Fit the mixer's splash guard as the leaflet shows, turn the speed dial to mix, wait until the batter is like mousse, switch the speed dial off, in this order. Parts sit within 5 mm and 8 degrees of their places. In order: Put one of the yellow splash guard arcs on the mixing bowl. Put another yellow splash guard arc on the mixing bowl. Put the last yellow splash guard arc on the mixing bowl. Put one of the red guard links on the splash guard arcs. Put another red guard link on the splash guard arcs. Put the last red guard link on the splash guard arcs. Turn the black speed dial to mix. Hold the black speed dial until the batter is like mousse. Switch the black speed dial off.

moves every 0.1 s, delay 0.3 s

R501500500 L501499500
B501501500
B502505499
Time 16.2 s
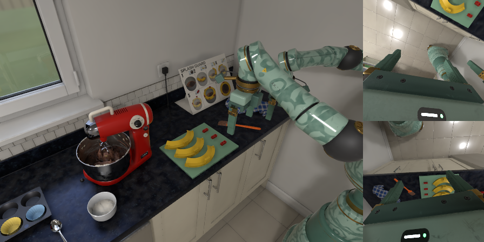C538 R594641446500600500436500424110e662593471 L545618398500600500564499577110e589587344

B504510498
B507516497
B510521496
L498501499 B512526495
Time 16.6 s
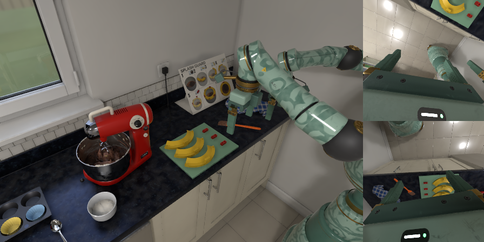C538 R593641445500600500435500424110e661593470 L544618398500600500564500577110e588587344

B514530495
B515535494
R500499499 B518540493
B520544492
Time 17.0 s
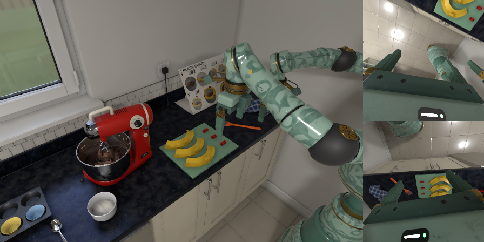C538 R584641442500600500434500424110e654593467 L534618395500600500565500576110e579587341

B522548491
B523551491
B525554490
B526557490
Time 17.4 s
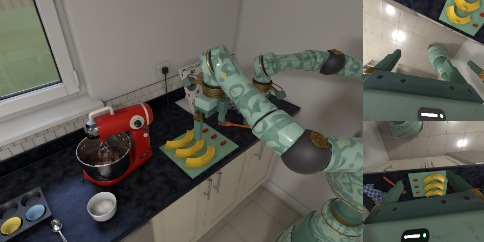C538 R568641436500600500433500426110e639593460 L517618390500600500566500575110e562587336

B527560489
B528562489
B529564488
B529564488
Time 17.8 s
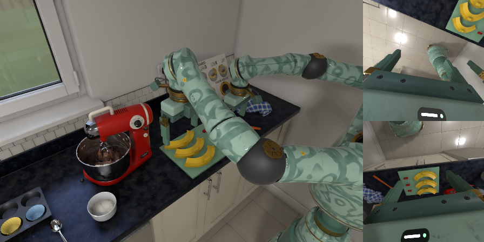C538 R546641429500600500431500428110e618593451 L494618385500600500568500573110e538587329

B530565488
B530565489
B530565489
B530565488
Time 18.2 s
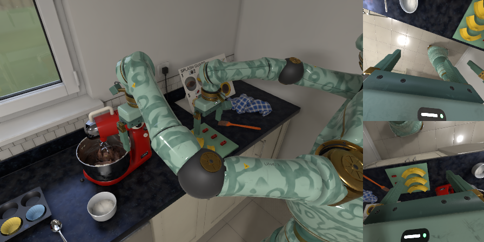C538 R521641421500600500428500430110e594593440 L467618379500600500571500571110e510587321

B529564488
B528563489
B528561489
B527558489
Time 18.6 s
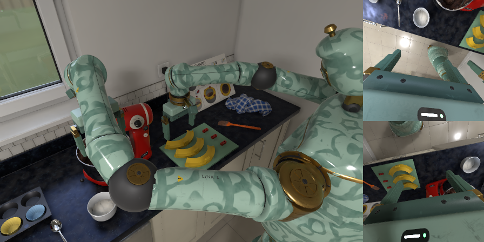C538 R494641414500600500426500433110e568593431 L439618374500600500573499568110e480587315

B525555490
B524553491
B522549491
B521545492
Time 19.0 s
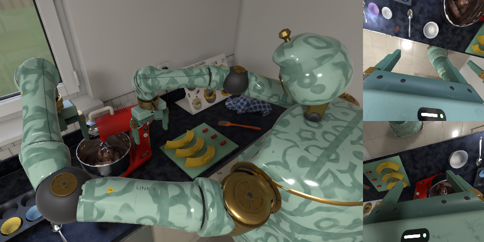C538 R469641408500600500424500435110e544593423 L414618370500600500575499566110e452587310

B519542493
B517538493
B515532494
B513528495
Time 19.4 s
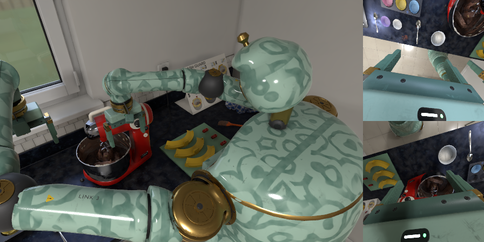C538 R450641404500600500422500437110e524593417 L393618367500600500577499564110e429587306

B510523496
B508518496
B506513498
B503508499
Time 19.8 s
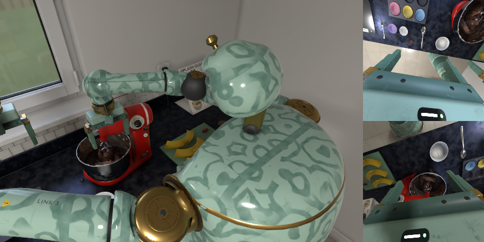C538 R437641402500600500421500438110e510593413 L379618366501600500578499563110e413587304

hold
hold
hold
hold
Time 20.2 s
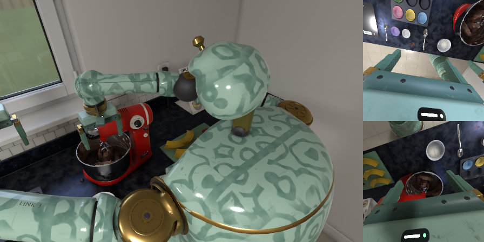C538 R432641401500600500421500439110e505593412 L374618365501600500578499562110e407587303

hold
hold
hold
hold
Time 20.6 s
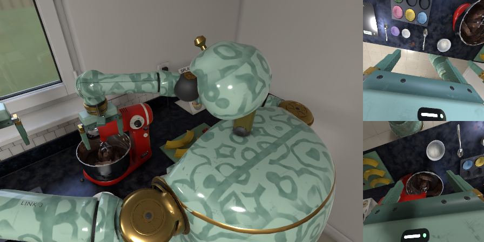C538 R433641401500600500421500439110e504593412 L375618365500600500578499562110e407587303

R501501500 L501501500
R500507500e499513502 L500507500e501503499
R500516500e498526503 L500516500e501510499
R500524500e498533504 L500523500e500517499
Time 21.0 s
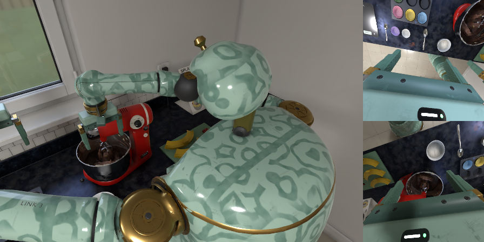C538 R433641401500600500421500439110e505593412 L375618365500600500578499562110e407587303

R500525501e498531505 L500525501e499520499
R501523500e498528505 L500523500e499520498
R501518499e499523504 L501517499e499516499
R501509499e499513503 L502508499e500508499
